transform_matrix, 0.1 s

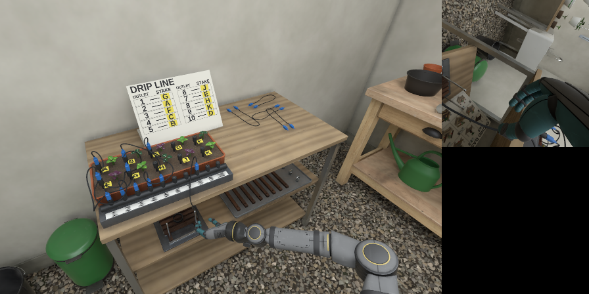R 627 121 777, 93 8 -36, -9 100 0, 30, tips 13 18 105, 18 60 105, 4 61 105. Base. Camera 147 273 1544, 71 -32 -63, -40 -91 0
matrix: -0.361 -0.087 0.928 0.627 -0.033 0.996 0.080 0.121 -0.932 -0.001 -0.363 0.777; gripper: 0.030; thumb: 0.013 0.018 0.105; index: 0.018 0.060 0.105; middle: 0.004 0.061 0.105
base: 0.000 0.000 0.000

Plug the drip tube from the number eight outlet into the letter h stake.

matrix: -0.373 -0.087 0.924 0.626 -0.031 0.996 0.081 0.122 -0.927 0.002 -0.374 0.765; thumb: 0.013 0.017 0.105
